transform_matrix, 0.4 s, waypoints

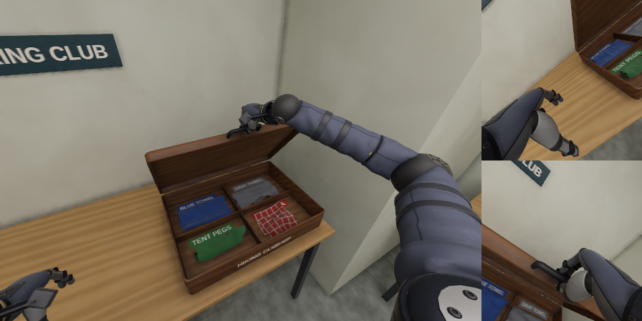R 673 -349 513, 43 0 -90, 90 -1 43, 0, tips 14 39 123, 24 48 124, 5 46 121, -10 43 56, -22 42 51. L 462 225 321, -1 -5 -100, -100 8 0, 90, tips 15 6 124, 24 -99 125, 6 -99 125, -10 -40 66, -21 -39 60. Base. Head -28 35. Camera 134 -42 821, 72 -38 -58, -47 -88 0
right matrix: 0.013 0.903 0.429 0.673 1.000 -0.013 -0.003 -0.349 0.003 0.429 -0.903 0.513; gripper: 0.000; thumb: 0.014 0.039 0.123; index: 0.024 0.048 0.124; middle: 0.005 0.046 0.121; ring: -0.010 0.043 0.056; little: -0.022 0.042 0.051
left matrix: -0.075 -0.997 -0.007 0.462 -0.996 0.075 -0.050 0.225 0.050 0.003 -0.999 0.321; gripper: 0.090; thumb: 0.015 0.006 0.124; index: 0.024 -0.099 0.125; middle: 0.006 -0.099 0.125; ring: -0.010 -0.040 0.066; little: -0.021 -0.039 0.060
base: 0.000 0.000 0.000
head: -0.490 0.612

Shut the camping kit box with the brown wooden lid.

right matrix: 0.010 0.888 0.459 0.622 1.000 -0.009 -0.004 -0.350 0.001 0.459 -0.888 0.486; thumb: 0.012 0.065 0.110; index: 0.018 0.031 0.115; middle: 0.005 0.036 0.114; ring: -0.011 0.043 0.056; little: -0.021 0.042 0.050
left matrix: -0.075 -0.997 -0.003 0.458 -0.996 0.075 -0.049 0.226 0.049 -0.001 -0.999 0.323; ring: -0.010 -0.041 0.065
